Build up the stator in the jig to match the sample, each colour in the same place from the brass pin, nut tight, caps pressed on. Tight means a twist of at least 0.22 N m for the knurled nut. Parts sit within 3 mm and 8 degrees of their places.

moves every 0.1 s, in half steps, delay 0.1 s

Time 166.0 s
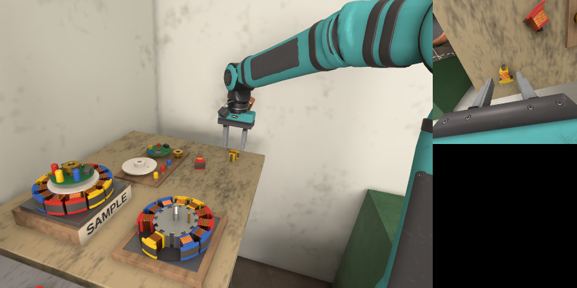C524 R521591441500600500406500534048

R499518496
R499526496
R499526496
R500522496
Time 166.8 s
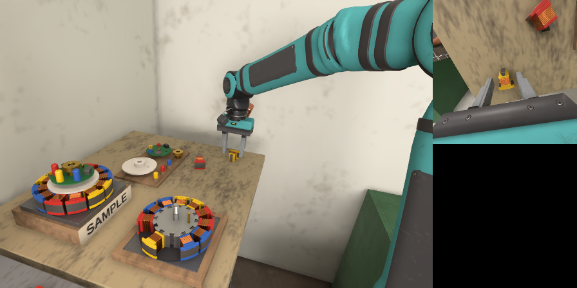C524 R520597441500600500406500534048

hold
R499500498500500500460
R501498497500500500460
R501498497500500500464
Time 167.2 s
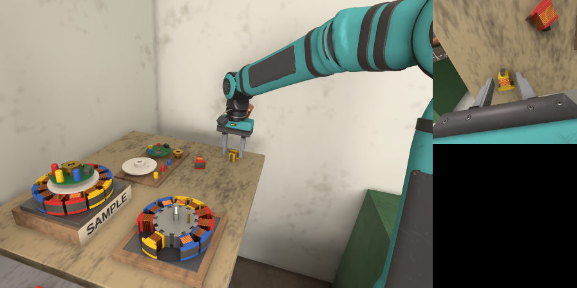C524 R520598441500600500406500534026

hold
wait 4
R501484497
R501468497
R501444497
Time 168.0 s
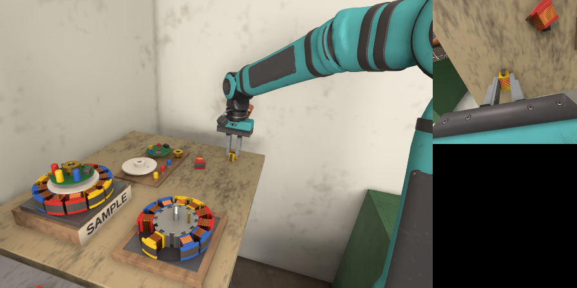C524 R520597441500600500406500535021

R500428494500496500500
R495424481500482500500
R489432466500468500500
R484450453500458500500
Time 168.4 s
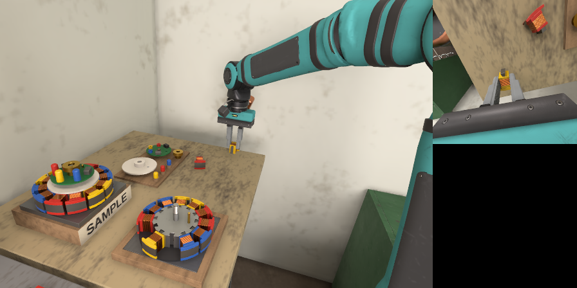C524 R520587439500600500405500530021

R483466446500452500500
R482478445500450500500
R482482445501450502500
R482484445501450502500
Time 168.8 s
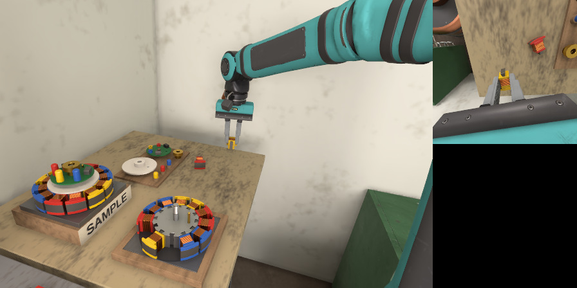C524 R517582432500600500400500505021

R482486445500450500500
R484486444500450500500
R482486445500450500500
R484486444498450501500
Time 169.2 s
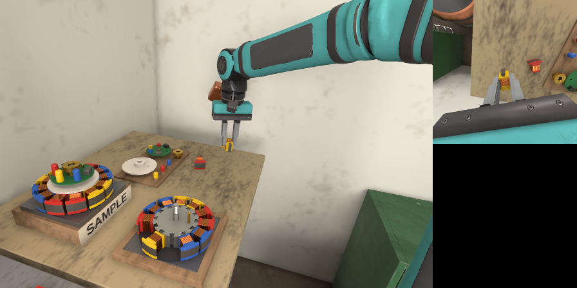C524 R514580422500600500403500474021

R482486445498450501500
R482486445498450501500
R482488445501450502500
R482488445501450502500
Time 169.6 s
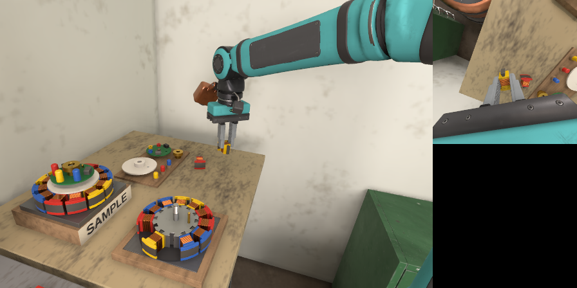C524 R512578415500600499412500452021

R484486444501450502500
R484488444500450500500
R484486444500450500500
R485486446498450501500
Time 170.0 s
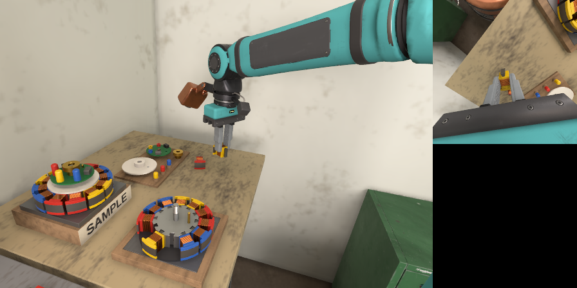C524 R509577407500600500429500430021

R483486446498450501500
R483486446498450501500
R482486445500450500500
R484486444500450500500
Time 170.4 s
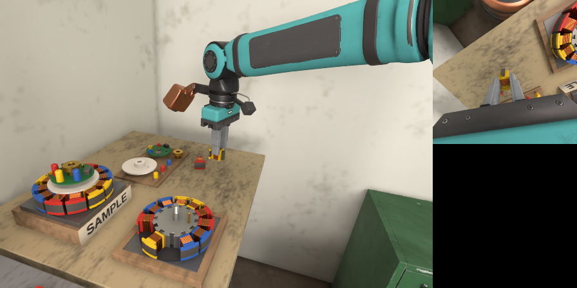C524 R506575399500600500450500413021

R485488446500450500500
R485488446498450501500
R485486446498450501500
R484486444498450501500
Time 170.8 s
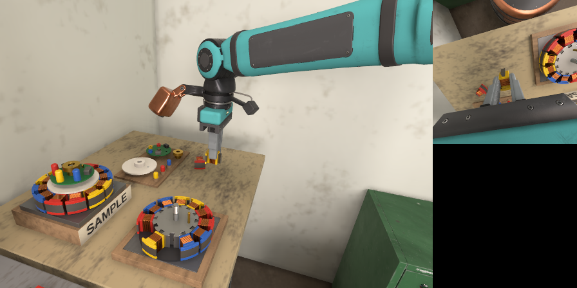C524 R504574391500600500476500403021

R484486444500450500500
R484488444500450500500
R482488445500450500500
R482490445498450501500
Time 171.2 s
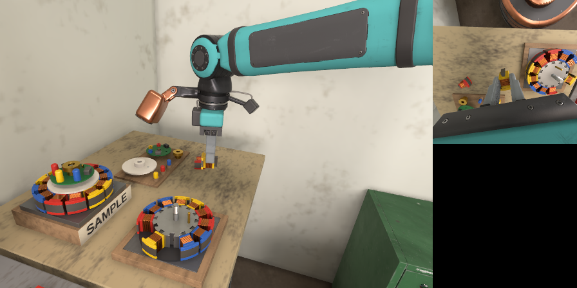C524 R501572381501600500507500400021

R482490445498450501500
R482490445498450501500
R484490444498450501500
R484492444498450501500
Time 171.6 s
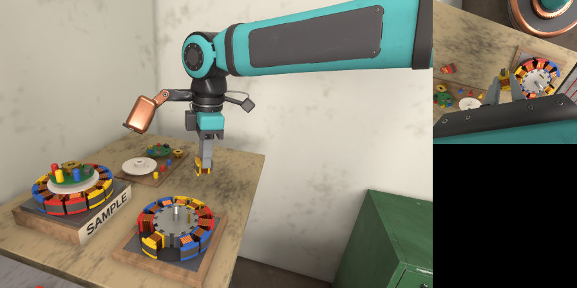C524 R498571373501600500534500406021

R484494444500450500500
R484496444500450500500
R482496445500450500500
R483496446498450501500
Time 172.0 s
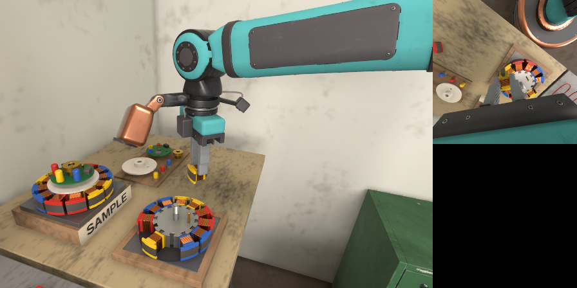C524 R495570364501600500558500419021

R483496446498450501500
R485496446498450501500
R484496444498450501500
R484496444500448500500
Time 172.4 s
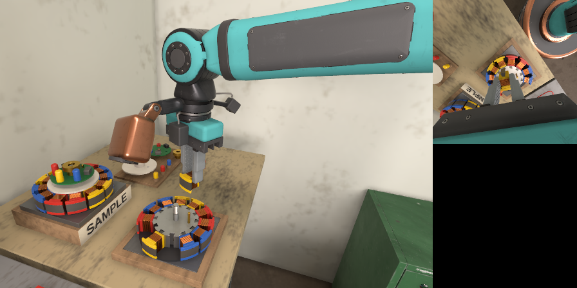C524 R492570357501600500576499435021

R484496444500450500500
R484498444500450500500
R484498444498450501500
R485506446498450501500
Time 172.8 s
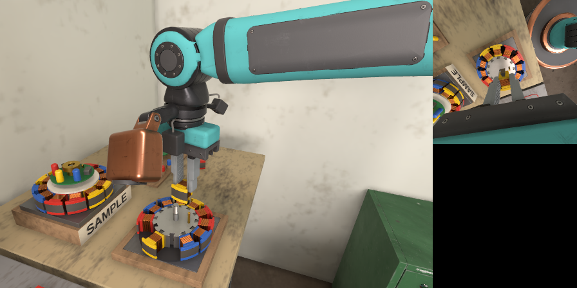C524 R489570347501600501592499461021

R486514448498450501500
R487528451498454501500
R489538457500460500500
R493544466500468500500
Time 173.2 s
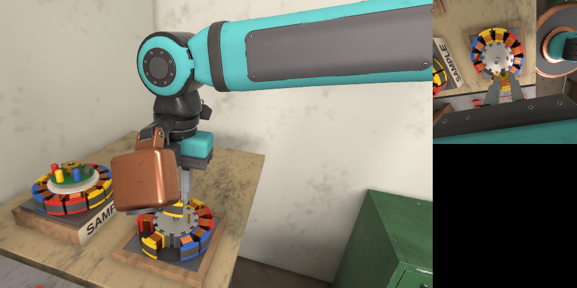C524 R487573340501600500599499483021

R494546474500478500500
R496538484
R496530491
R498520494
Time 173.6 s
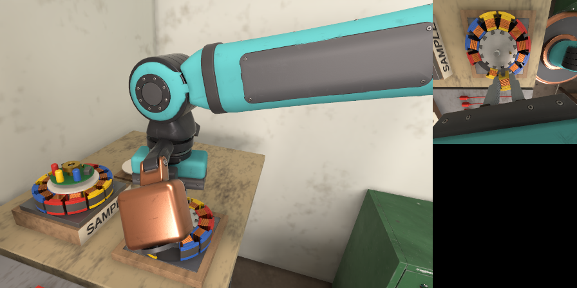C524 R486580336501600500600499495021

R499512496
hold
hold
R502500499
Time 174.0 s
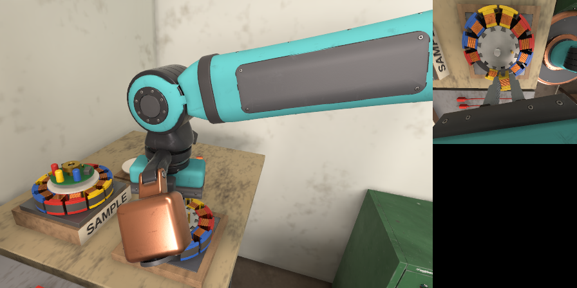C524 R485582336501600500600499495021

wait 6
R503498501
hold
hold
hold
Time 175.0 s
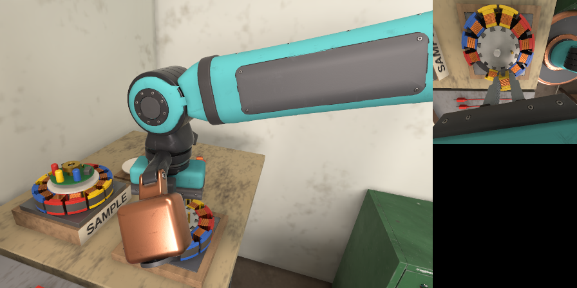C524 R485583336501600500600499495021

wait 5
R502498499
R501500497
R501502497
R501504497
R502504499
R502504499
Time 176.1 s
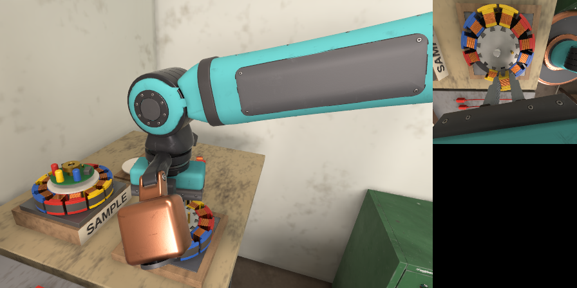C524 R485583336501600500600499495021

R502504499
R502506499
R500506500
R500506500
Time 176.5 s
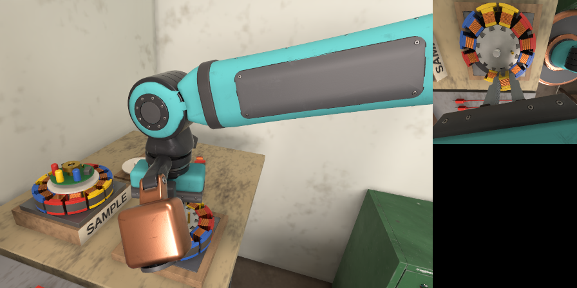C524 R485585336501600500600499495021

R500504500
R502502499
hold
hold
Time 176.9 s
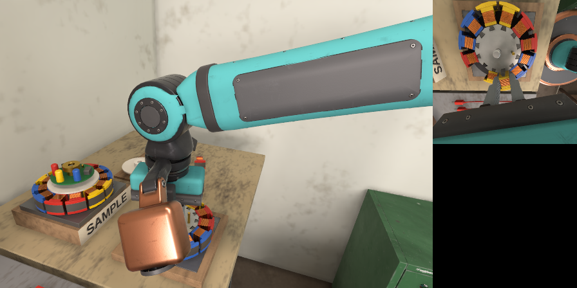C524 R485586336501600500600499495021

R502498499
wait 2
R502500499
R502504499
R502508499
R502510499
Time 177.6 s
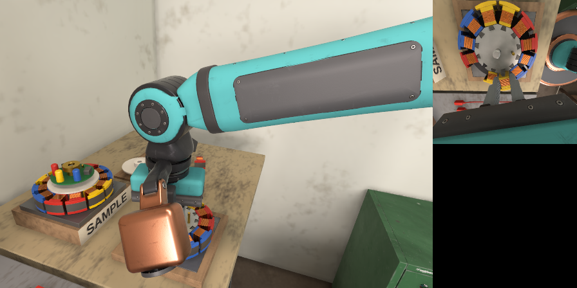C524 R485586336501600500600499495021

R502512499
R502510499
R502510499
hold
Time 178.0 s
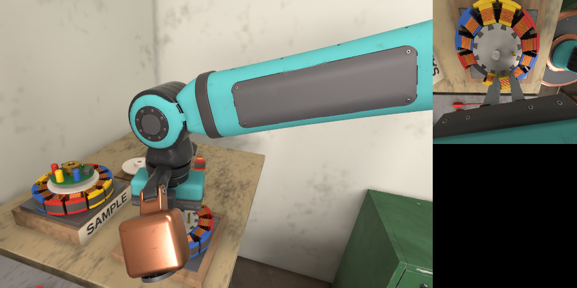C524 R485589336501600500600499495021

hold
hold
hold
R502500499500500500515
R502498499500500500510
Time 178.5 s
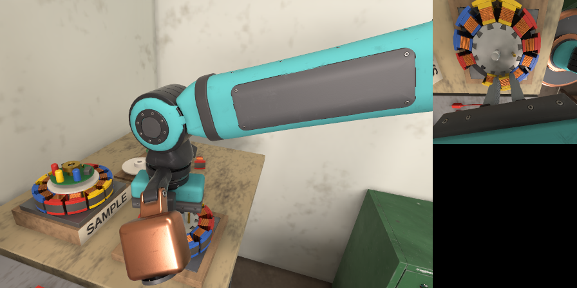C524 R485589336501600500600499495024

hold
hold
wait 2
R501486497
R501472497
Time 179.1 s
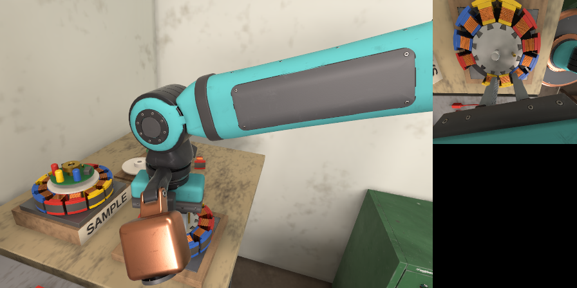C524 R485589336501600500600499495031

R502450499
R502434506500498500505
R502426532
R503430563500496500500
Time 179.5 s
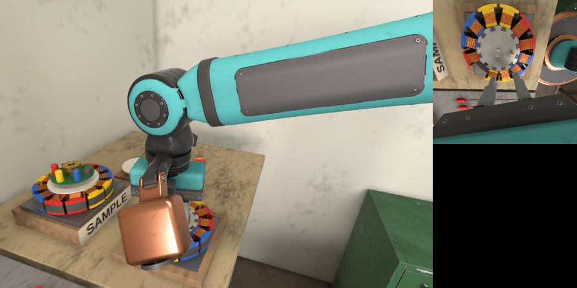C524 R485579338501600500600499496036

R503452595500494500500
R507474616500492500504
R509492627500492500500
R513502630502492499500
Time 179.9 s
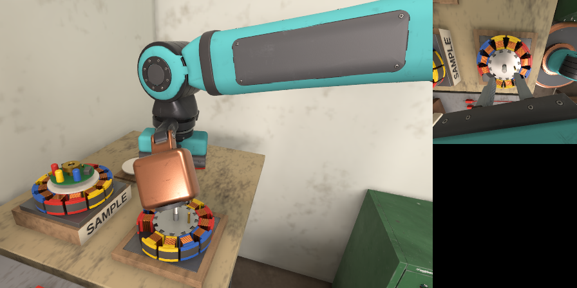C524 R486574353500600499600500500040

R514508634502492499500
R514512634502492499503
R514516634502492499500
R514520634502492499500
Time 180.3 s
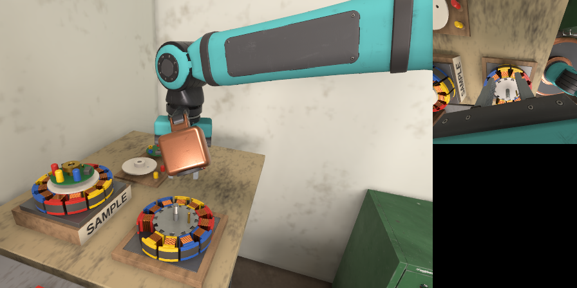C524 R487576376500600499600500505043

R514522634502492499500
R514522634502492499503
R516524633502492499500
R516524633502492499500
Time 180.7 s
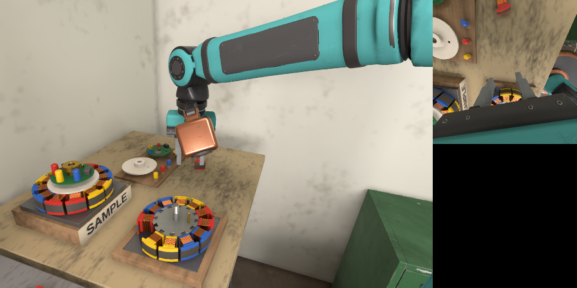C524 R489580394500600499600500509046

R516524633502492499500
R515522632502492499500
R515522619502492499500
R513524604502492499505
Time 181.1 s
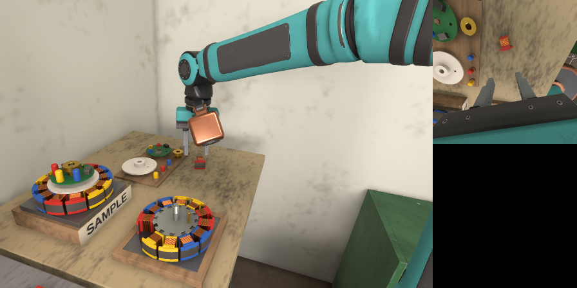C524 R491583415501600499599500513046

R509530578
R507534555
R504532533502500499497
R504526520
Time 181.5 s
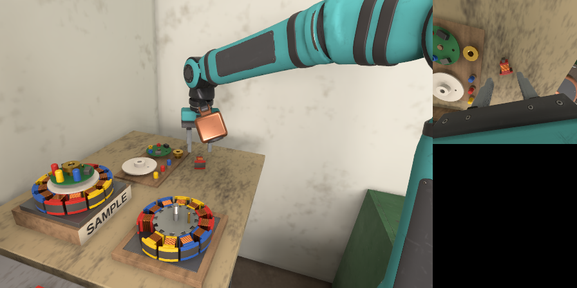C524 R492589426501600499599499515048

R502518510503500501500
R502512506
hold
hold
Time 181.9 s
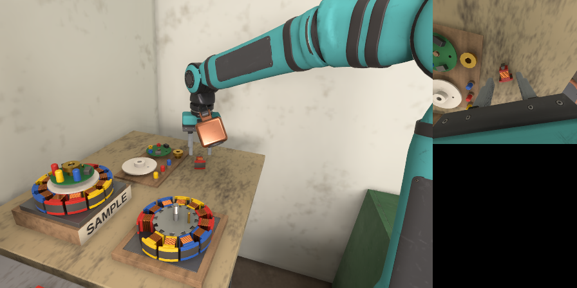C524 R493591427500600500599500515048

R499498498
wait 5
R499498496
hold
hold
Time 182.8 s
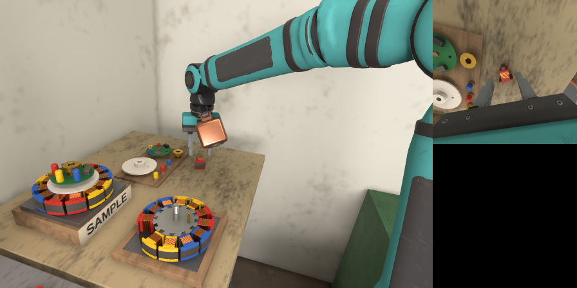C524 R492591427500600500599500515048

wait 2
R502502499
R502508499500502500500
R501518502
R501524502
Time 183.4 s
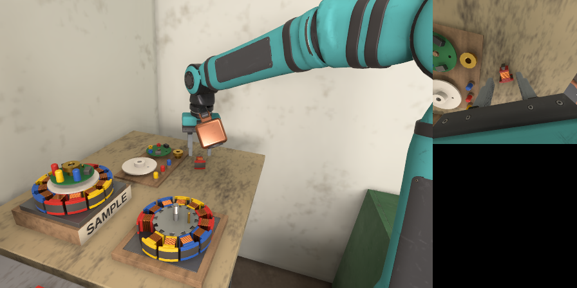C524 R492592427500600500599500515048

R500524500
R502522499
R501514497
R501510497
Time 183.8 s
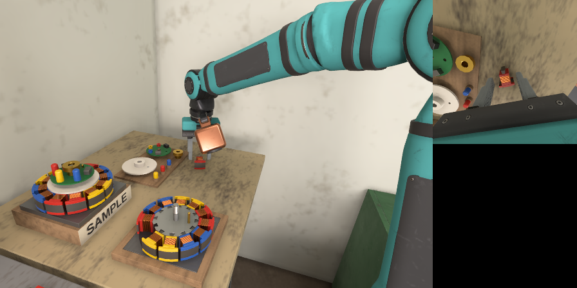C524 R492596427500600500599500515048

hold
R499502498
hold
R499498498500500500460
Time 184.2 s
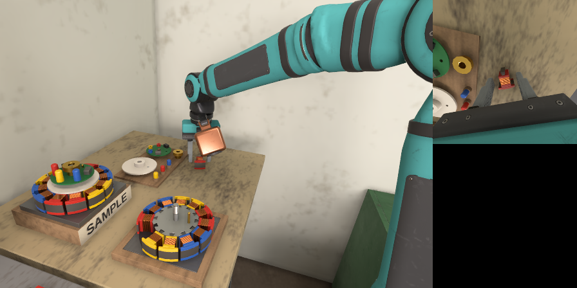C524 R492597427500600500599500515048

R501498497500500500460
R501496497500500500463
hold
hold
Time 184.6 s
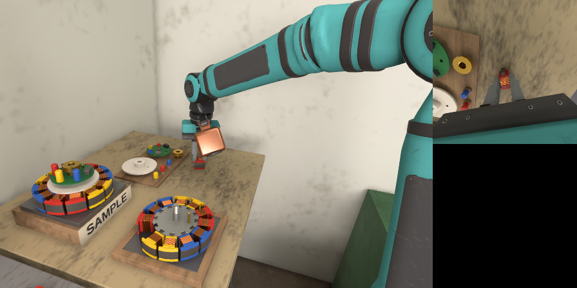C524 R492597427500600500599500515021

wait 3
R500484500
R499470498
R499446498
R499428492500504500500
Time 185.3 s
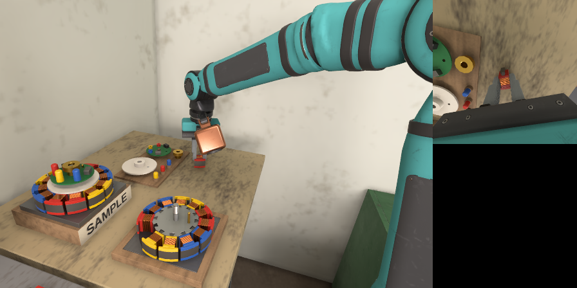C524 R492594427500600500599500515021

R491420467500514500500
R483422436500526500500
R474444407500538500500
R471462389500546500500
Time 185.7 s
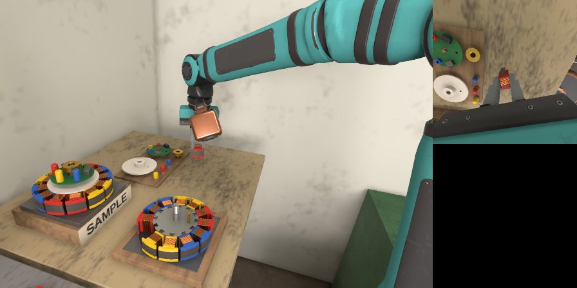C524 R490583420501600500600499503021

R468480381500548500500
R467486378500550500500
R466488376498550501500
R465488374498552501500
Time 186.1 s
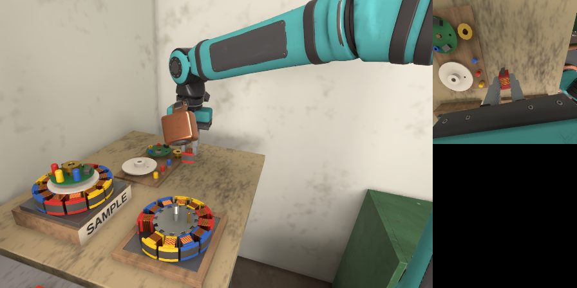C524 R485580402501600501597499477021

R465488374499552503500
R465490374499552503500
R466490376499550503500
R468490375498550501500
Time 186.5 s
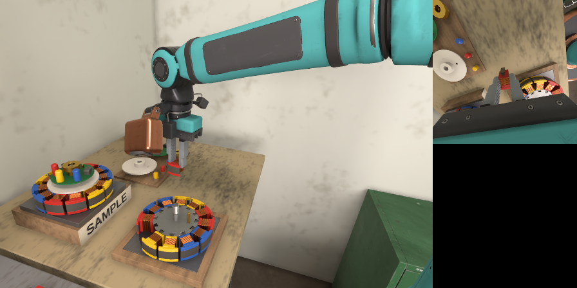C524 R480579383501600500587500450021

R471490376498550501500
R472490375498552501500
R478490378500552500500
R485494381500550500500
